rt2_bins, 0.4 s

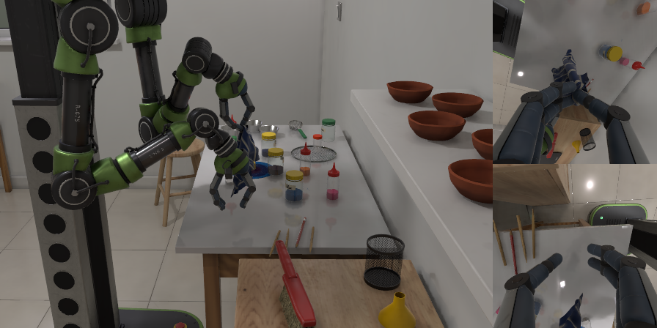R 377 -116 123, 0 0 -100, -100 -8 0, 37, tips 0 -27 146, 12 27 146, -12 27 147. L 385 62 283, 21 1 -98, 90 39 20, 0, tips 0 6 142, 12 -7 144, -12 -6 144. Base. Camera 507 -1347 728, -7 93 -37, 100 7 -1

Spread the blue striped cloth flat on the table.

0 130 121 128 128 128 121 184 128 129 128 128 128 128 128 128 128 135 144 126 139 120 126 255 128 128 128 128 128 128 128 128 128 128 128 128
